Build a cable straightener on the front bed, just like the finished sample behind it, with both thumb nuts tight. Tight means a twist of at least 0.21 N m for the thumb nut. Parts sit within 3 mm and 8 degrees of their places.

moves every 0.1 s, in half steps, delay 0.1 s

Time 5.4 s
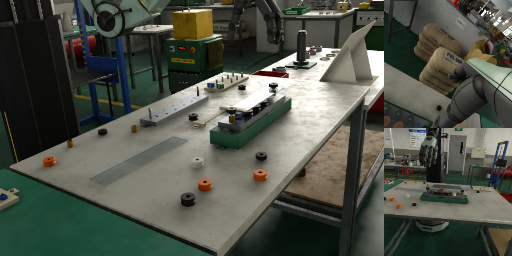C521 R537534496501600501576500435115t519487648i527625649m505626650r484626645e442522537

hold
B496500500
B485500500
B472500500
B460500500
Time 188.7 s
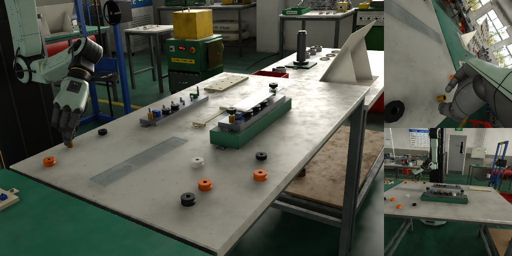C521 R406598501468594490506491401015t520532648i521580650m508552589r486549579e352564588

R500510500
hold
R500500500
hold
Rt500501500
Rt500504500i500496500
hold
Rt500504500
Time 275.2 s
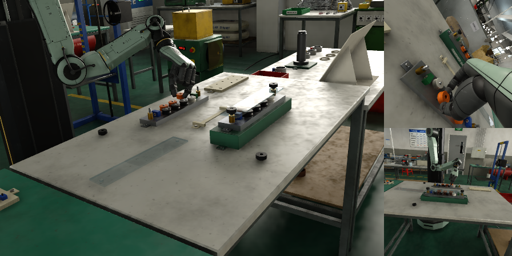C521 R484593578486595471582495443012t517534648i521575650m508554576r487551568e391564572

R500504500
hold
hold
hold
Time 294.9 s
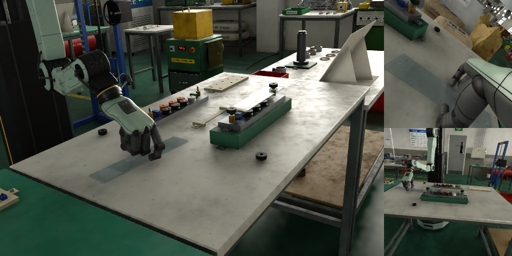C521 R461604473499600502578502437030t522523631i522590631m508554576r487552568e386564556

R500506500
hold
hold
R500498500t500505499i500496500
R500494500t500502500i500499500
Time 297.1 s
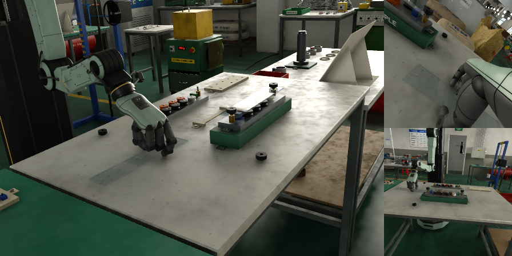C521 R469605482500600502578501437034t521519634i521592635m508553589r487548580e385564559

R500508500t501505495i501495496
hold
R500502500t499499502i500500501
R500504500t499502502i500497501m500500498r500500498
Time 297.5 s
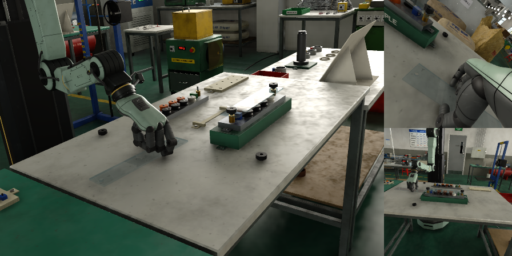C521 R468606482499600502578502437030t522523630i522590631m508553589r487548580e385564559

Ri500496500m500500496r500500496
Rt500504499i501496499
Rm500500496r500500496
Rm500500496r500500497
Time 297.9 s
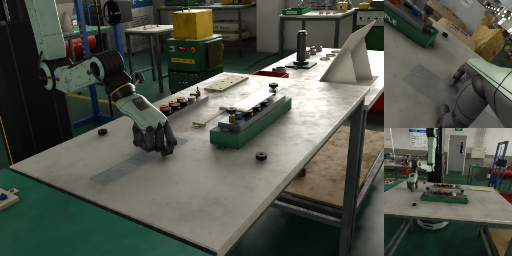C521 R469605482499600502578502437030t522522631i522590632m508553586r487548576e385564559

Ri500497499m500500496r500500497
Rm500500496r500501497
hold
Rr500501498
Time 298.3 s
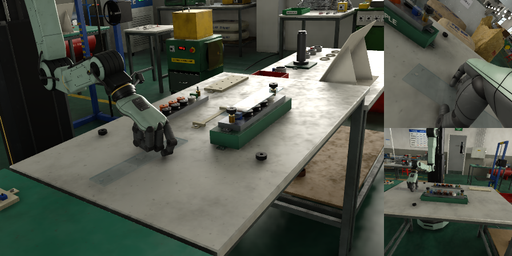C521 R469606482499600502578502437030t522522631i522590631m508553581r487549572e385564559

R500502500
Rm500500501r500501500
R500500500
Rr500500501
R498498500
hold
R500498500
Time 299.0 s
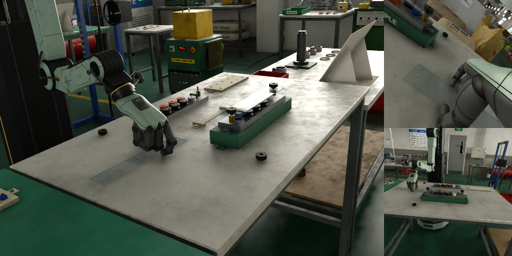C521 R468605482499600502578502437030t522522631i522590631m508553581r487550572e385564559

R500496500t501505499i501496499m500500499r500500499
R500494500i501495499m500500498r500501498
R500494500t501506498m500501497
R500490500i500494498m500501497r500501498
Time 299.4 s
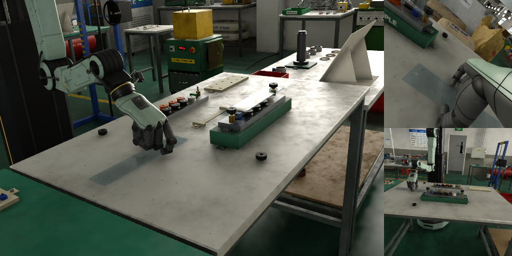C521 R468605482499600502578502437030t522522631i522590631m508553579r487550570e385564559

R500488500r500501498
R500488500m500500498
R500488500
R500490500
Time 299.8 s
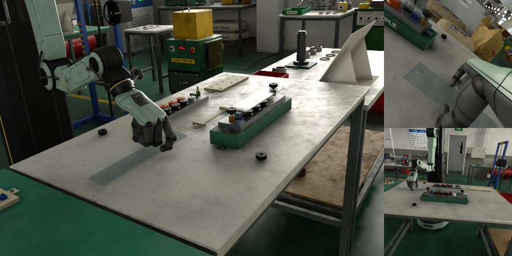C521 R468602482499600502578502437030t522522631i522590631m508554576r487552568e386564558

R500494500
R500496500
hold
hold
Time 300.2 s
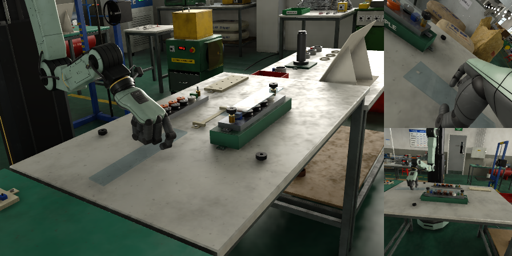C521 R468601482499600502578502437030t522522631i522590631m508554576r487552568e386564558

hold
R507500509500498500500
R512500521
R520498532500496500500
R524496537
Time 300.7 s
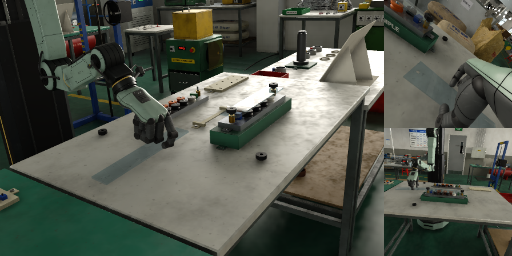C521 R470601484499600502578502438030t522522631i522590631m508554576r487552568e386564559

R526496537500496500500
R526498537500496500500
R526500537500496500500
R527500539500496500500
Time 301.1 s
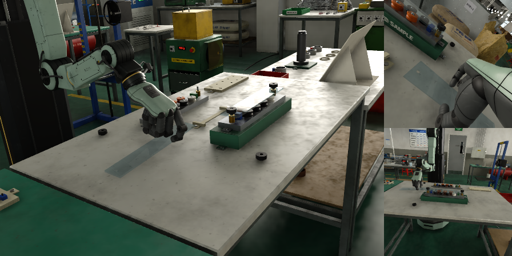C521 R475601493499600502580502440030t522522631i522590631m508554576r487552568e385564560

R527500539502496500500
R526500537502496500500
R528500537500496498500
R528500537500496498500
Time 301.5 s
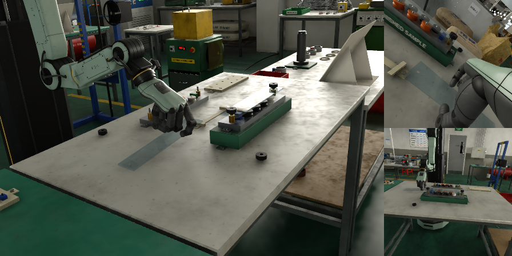C521 R481601501499600502582502443030t522522631i522590631m508554576r487552568e386564561

R526500537
R524500537
R524500537
R524500537
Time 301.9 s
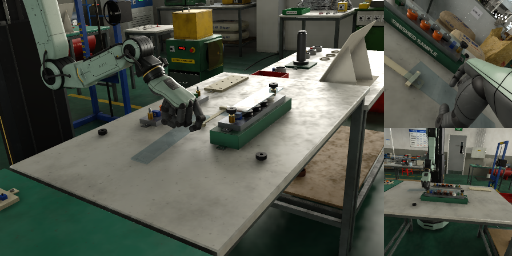C521 R487601510499600502583502444030t522522631i522590631m508554576r487552568e387564561

R524498537
R525500539
R525500539
R525500539
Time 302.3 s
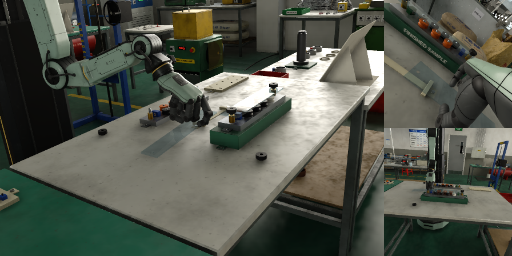C521 R493601518499600502583502444030t522522631i522590631m508554576r487552568e388564562

R526498537
R526498537
R527500539
R527500539
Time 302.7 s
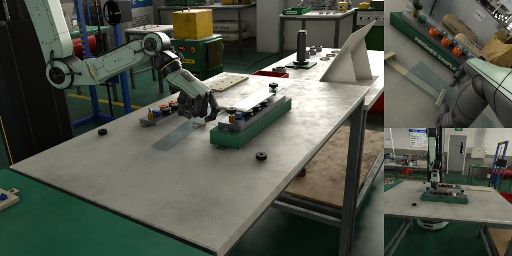C521 R499601527499600502583501444030t522522631i522590631m508554576r487552568e391564562

R527500539
R527498539
R527498539
R527500539
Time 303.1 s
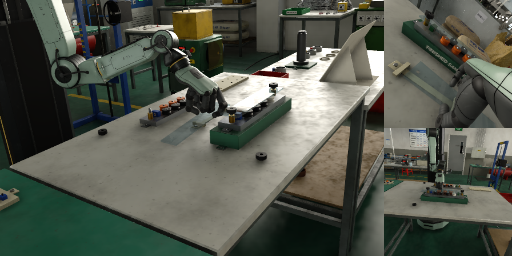C521 R505601536499600502583502444030t522522631i522590631m508554576r487552568e395563563

R527498539
R527498539t499506498i501495499r500500499
R527498539
R524500537
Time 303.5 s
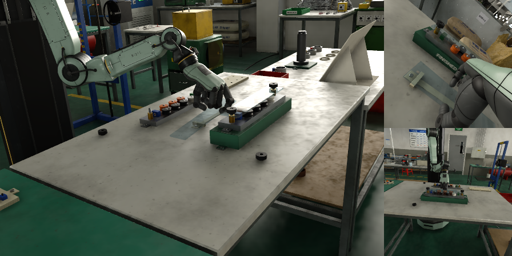C521 R511601545499600502583502444030t522522631i522590631m508554576r487552568e400563564

R517502526
R510504517
R508504513
R505504511
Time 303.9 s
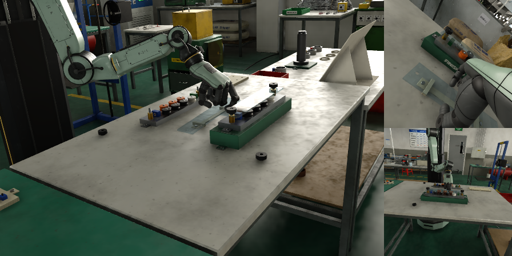C521 R515601551499600502583502444030t522523630i522590632m508554576r487552567e404562565

R505504507
R505502506
hold
hold
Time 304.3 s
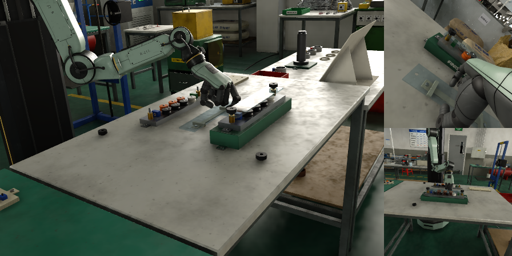C521 R516602553499600502583502444030t522523630i522590632m508554576r487552567e405562565

hold
R500502500
R500504500
hold
hold
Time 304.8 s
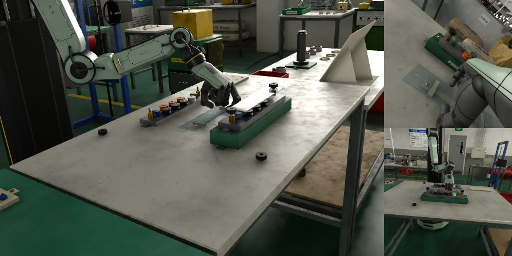C521 R517603553499600502583502444030t522523630i522590632m508554576r487552567e405562565

Rt500503499i500497499
R500500500t500499500i500499500
Rt500499501i500501501
Rt499499502i500501502
Rt499499503i499502503
Ri499502504
Rt498498504i499503506
